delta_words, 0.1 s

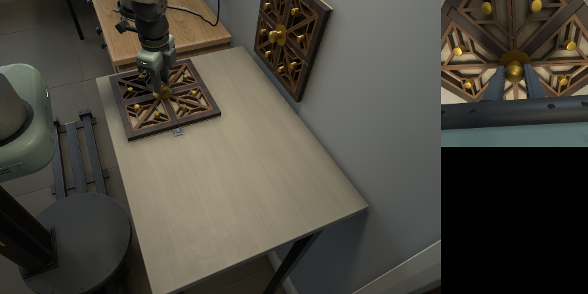R -138 534 623, 0 100 0, 33 0 94, 27. Camera 1403, 3 79 62, 100 -4 0

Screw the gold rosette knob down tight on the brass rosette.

R right 0 cw 26 close 27
